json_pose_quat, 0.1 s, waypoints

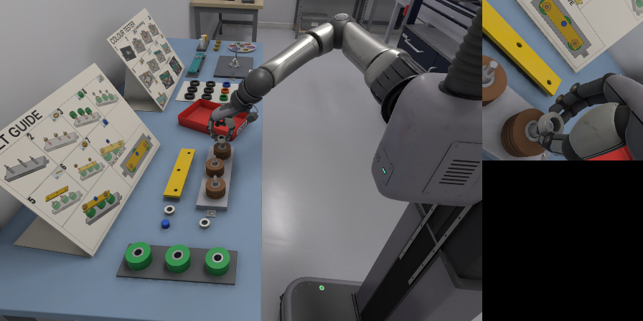R 476 -238 889, 0 0 -100, 100 -9 0, 18, tips 13 24 104, 20 55 105, 5 55 105, -8 34 51. Base. Camera 374 466 1396, 5 -77 -64, -100 -9 3
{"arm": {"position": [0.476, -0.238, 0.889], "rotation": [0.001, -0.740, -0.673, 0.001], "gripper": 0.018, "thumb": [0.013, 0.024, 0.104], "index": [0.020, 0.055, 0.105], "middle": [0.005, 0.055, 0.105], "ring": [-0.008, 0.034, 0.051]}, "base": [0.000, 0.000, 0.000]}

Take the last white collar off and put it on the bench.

{"arm": {"position": [0.499, -0.257, 0.910], "gripper": 0.004, "thumb": [0.014, 0.037, 0.100], "index": [0.019, 0.048, 0.103], "middle": [0.005, 0.048, 0.102], "ring": [-0.008, 0.034, 0.049]}, "base": [0.000, 0.000, 0.001]}
